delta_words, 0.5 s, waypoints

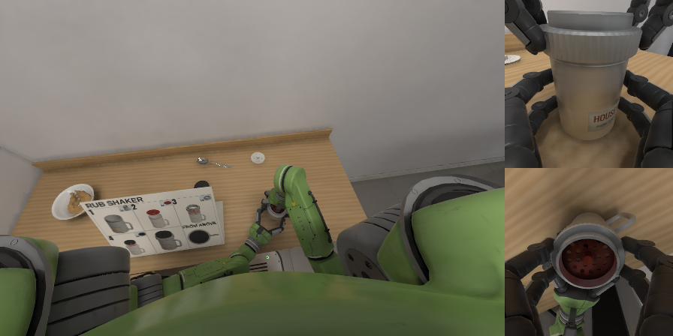R 104 685 213, -1 100 0, 92 1 -39, 70, tips 19 -44 146, 18 42 146, -18 42 146, -18 -44 146. L 100 751 209, 60 9 79, 80 0 -60, 68, tips 19 41 146, 18 -43 146, -18 -43 146, -18 41 146. Base. Head -8 60. Camera 799, 0 87 50, 100 0 0

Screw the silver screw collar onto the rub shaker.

R down 4 away 1 cw 41 close 15t499535491i502450482m502450482r502551482 L right 0 tipnear 1 ccw 1 close 15t500465490i500551482m500550483r500451482 B500501500 E501499
